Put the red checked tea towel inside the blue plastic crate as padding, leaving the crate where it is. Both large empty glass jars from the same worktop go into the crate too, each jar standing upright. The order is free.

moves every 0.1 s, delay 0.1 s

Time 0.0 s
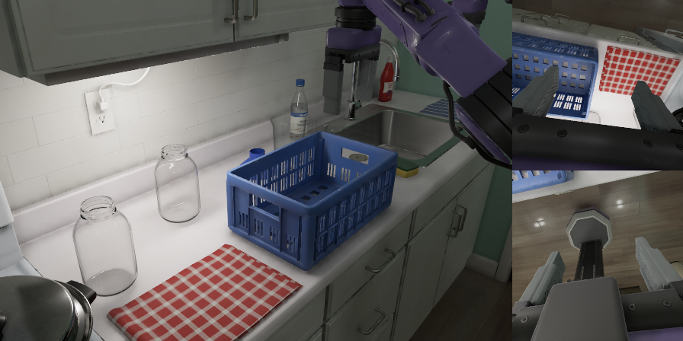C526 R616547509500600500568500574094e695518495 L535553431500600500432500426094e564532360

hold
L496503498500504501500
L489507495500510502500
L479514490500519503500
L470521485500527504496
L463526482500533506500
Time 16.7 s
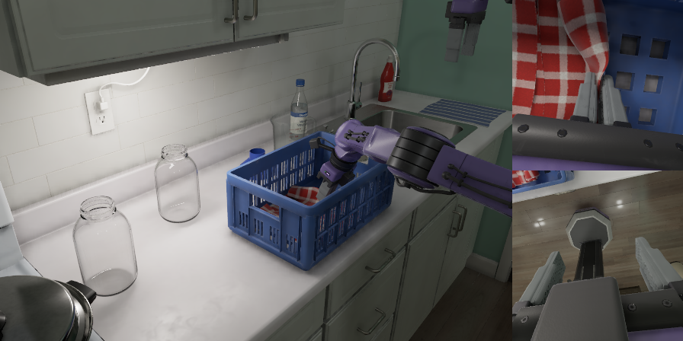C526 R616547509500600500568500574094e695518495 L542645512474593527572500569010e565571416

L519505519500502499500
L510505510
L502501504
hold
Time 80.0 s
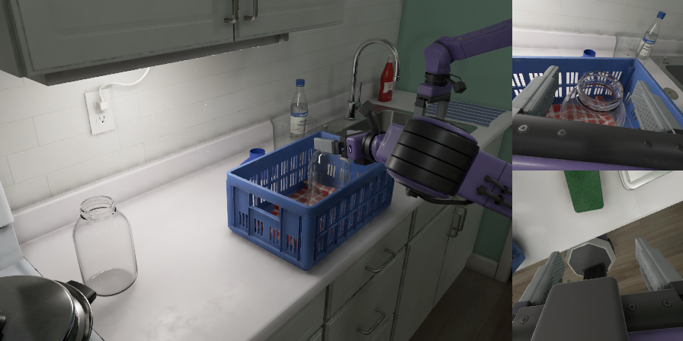C526 R625608557500600500583500555094e681526501 L542593497450522584586500551094e552552374

L449487449501485502500
L441493448501483502500
L438495447501482502500
L439496447501482502500
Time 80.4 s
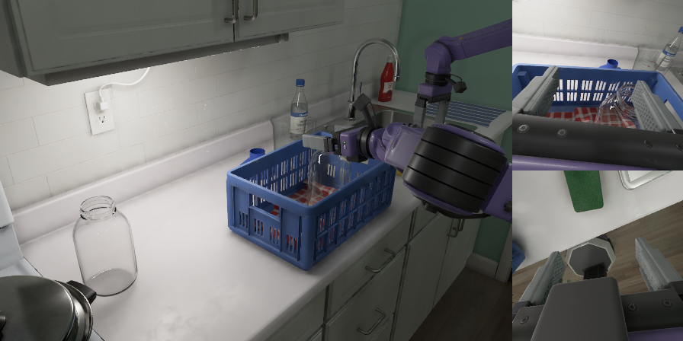C526 R626608557500600500583500555094e681526501 L530587482439520576578501562094e552551360

L439496447501481502500
L439496447501481502500
L439497447501481502500
L439500447501482502500
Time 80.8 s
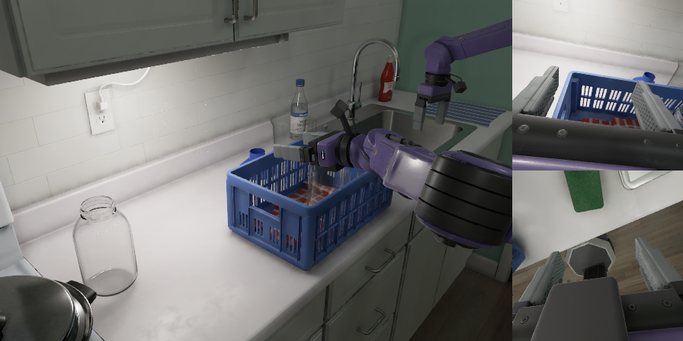C526 R626608557500600500583500555094e681526501 L511585466425518563565502576094e553554350

L440501446502483502500
L440504446502483502500
L440506447501483502500
L441509447501483502500
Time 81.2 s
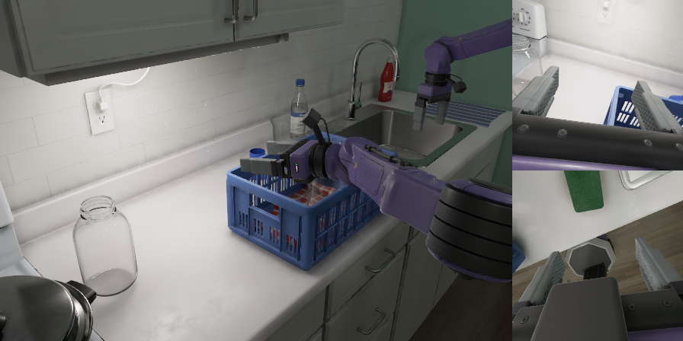C526 R625608557500600500583500555094e681526501 L492586449414516549549501587094e554559342

L441511448501484502500
L442512448501484502500
L442512448501484502500
L442512447501484502500
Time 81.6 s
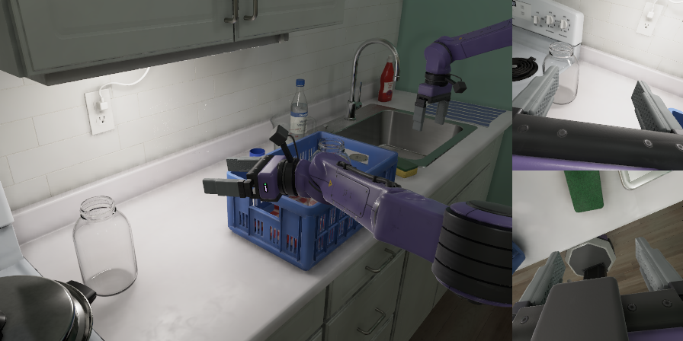C526 R625608557500600500583500555094e681526501 L473589433407513533534501594094e554563338

L442512447501484502500
L442512448501484502500
L443512449501484502500
L443513452501485502500
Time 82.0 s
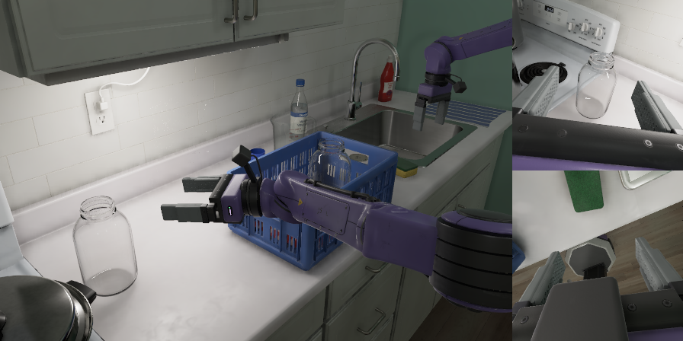C526 R625608557500600500583500555094e681525501 L455592417402511517517501599094e553565339

L445514461501487502500
L448516472501490501500
L457516487
L467515499500497500500
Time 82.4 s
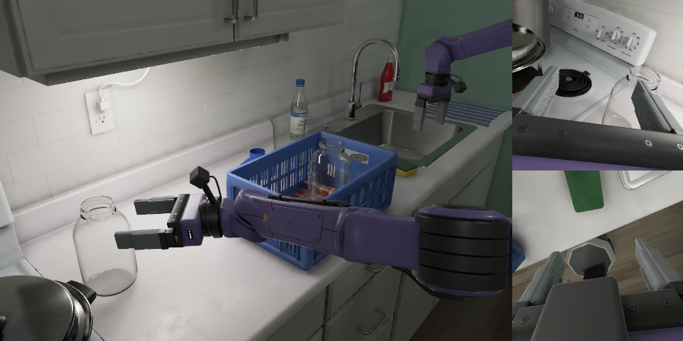C526 R625608557500600500583500555094e681525501 L438597403400509502502500600094e550567347

L480511504
L490506505
hold
hold
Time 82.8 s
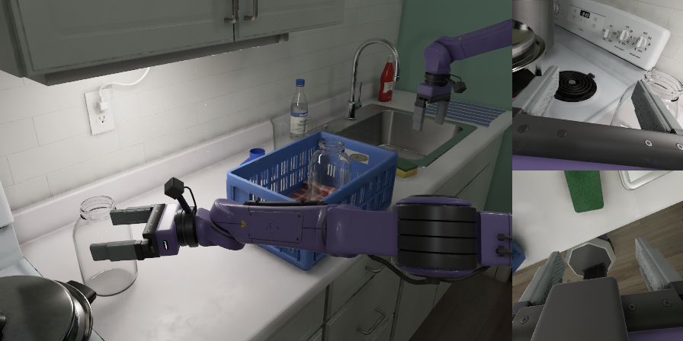C526 R625608557500600500583500555094e681525501 L429601403400509499499500600094e548569355

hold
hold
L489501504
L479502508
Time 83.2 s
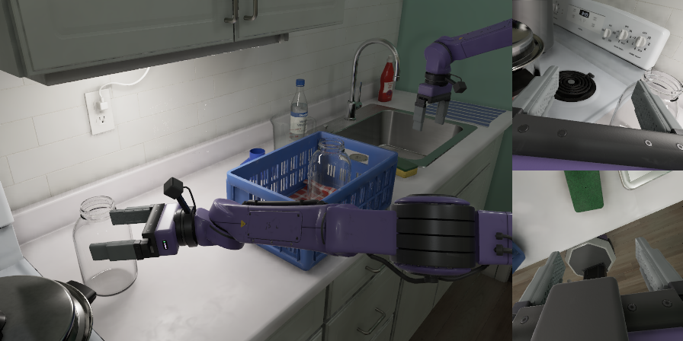C526 R625608557500600500583500555094e681526501 L429601403400509500500500600094e548569356

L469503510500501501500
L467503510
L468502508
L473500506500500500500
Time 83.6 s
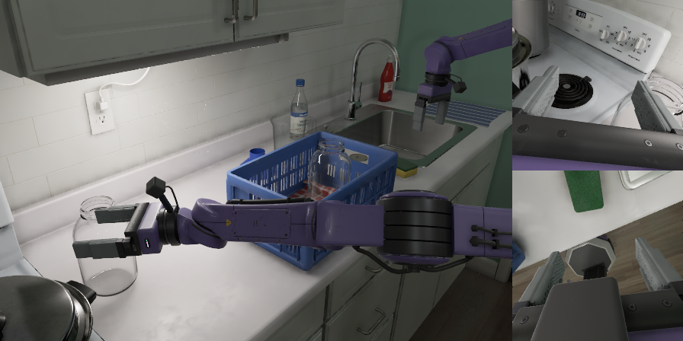C526 R625608557500600500583500555094e681525501 L420602406400509500500500600094e546574366

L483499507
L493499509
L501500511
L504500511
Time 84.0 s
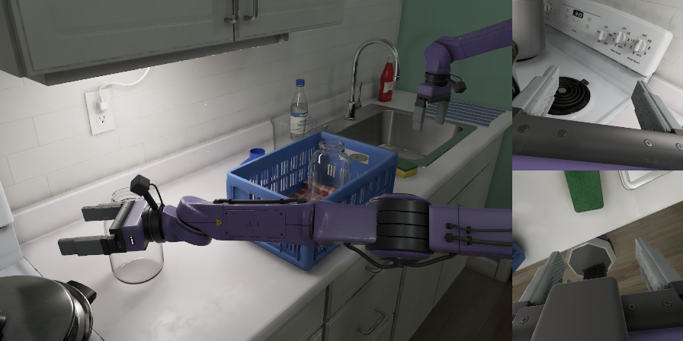C526 R625608557500600500583500555094e681525501 L414602408400509500500500600094e547583379

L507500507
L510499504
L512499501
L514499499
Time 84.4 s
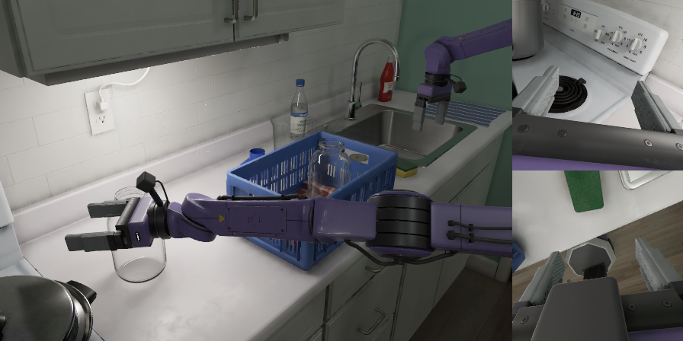C526 R625608557500600500583500555094e681526501 L416602410400509500500500600094e547581379

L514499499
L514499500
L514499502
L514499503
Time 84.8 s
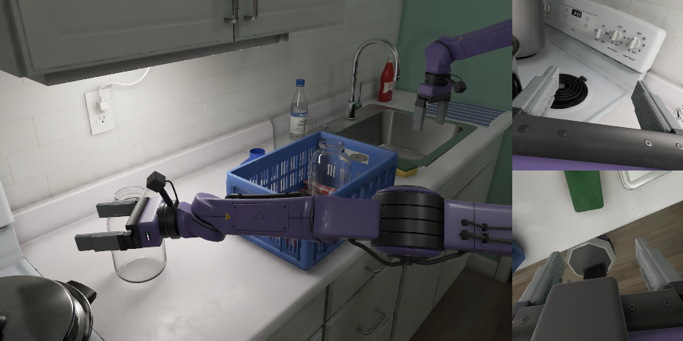C526 R625608557500600500583500555094e681526501 L420601410400508500500500600094e546575371

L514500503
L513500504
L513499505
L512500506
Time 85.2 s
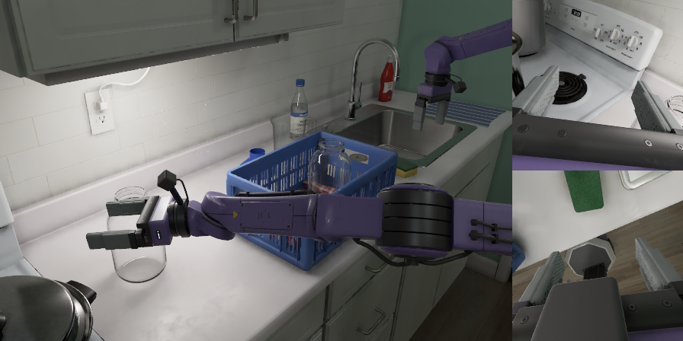C526 R625608557500600500583500555094e681526501 L425601411400509500500500600094e546572367

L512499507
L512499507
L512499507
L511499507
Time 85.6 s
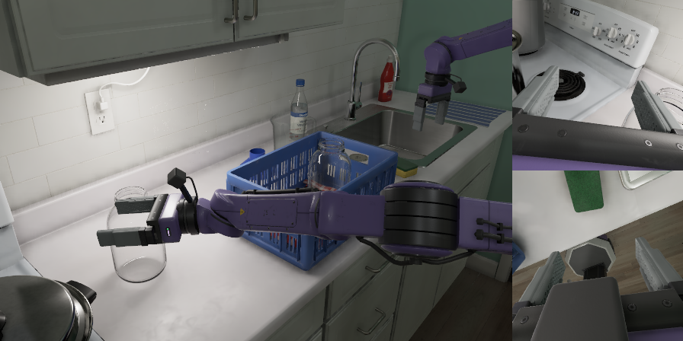C526 R625608557500600500583500555094e681526501 L429601413400509500500500600094e547570365

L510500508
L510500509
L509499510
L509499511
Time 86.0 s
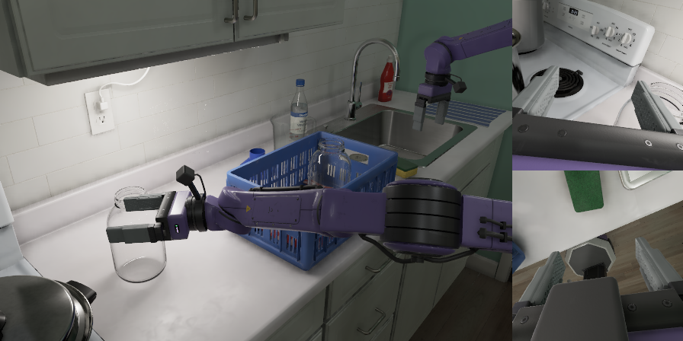C526 R625608557500600500583500555094e681526501 L432601416400509500500500600094e547569364

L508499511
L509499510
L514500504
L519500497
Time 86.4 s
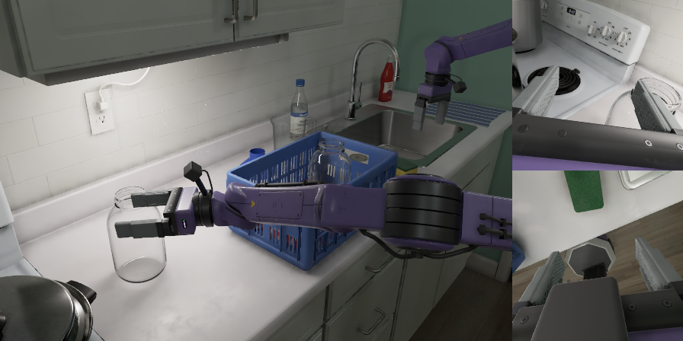C526 R625608557500600500583500555094e681526501 L434601419400509500500500600094e547568365

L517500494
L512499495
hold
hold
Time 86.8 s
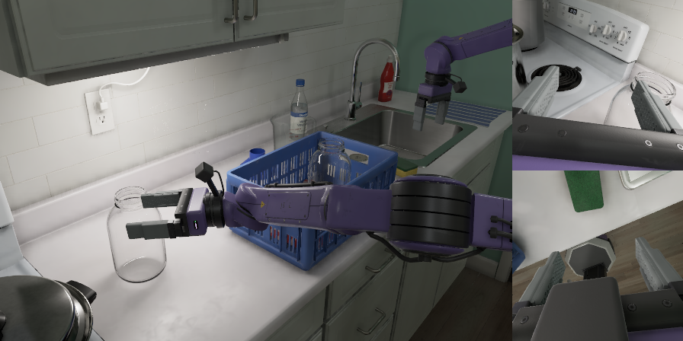C526 R626608557500600500583500555094e681526501 L439601418400509500500500600094e548566361

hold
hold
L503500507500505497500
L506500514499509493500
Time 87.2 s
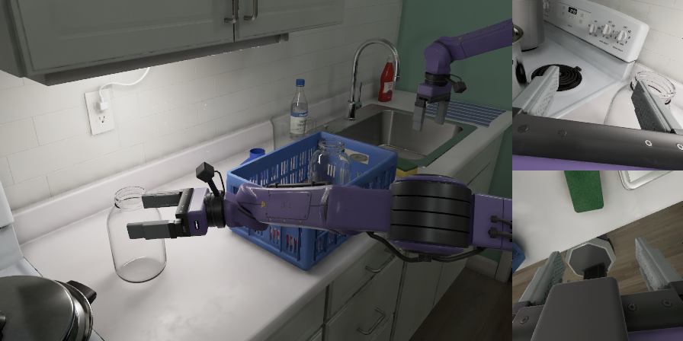C526 R625608557500600500583500555094e681526501 L439601418400509500500500600094e548566361

L509500522498514489500
L512500526497517486500
L513501529497519485500
L514501530497520484500
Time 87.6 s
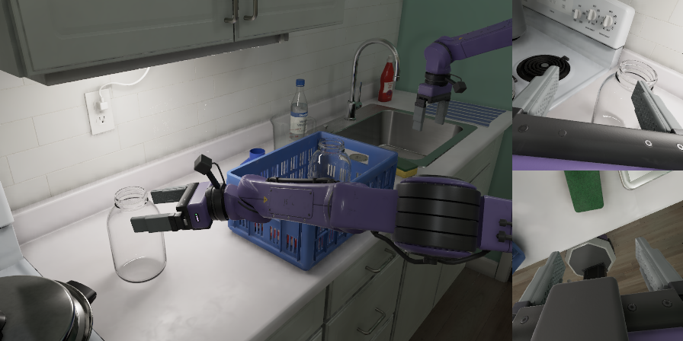C526 R625608557500600500583500555094e681526501 L442601424403520513514502599094e548564358

L509502530498518485500
L501502529498516487500
L489504525499511491500
L477505521499507495500
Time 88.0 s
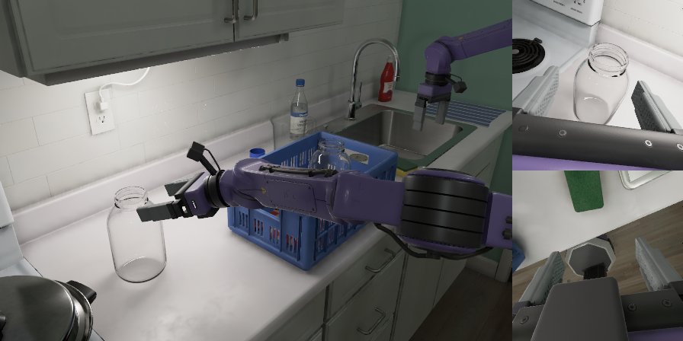C526 R626608557500600500583500555094e681526501 L444602433411535530533501595094e549562357

L470506517
L466506515
L467506513
L469505512
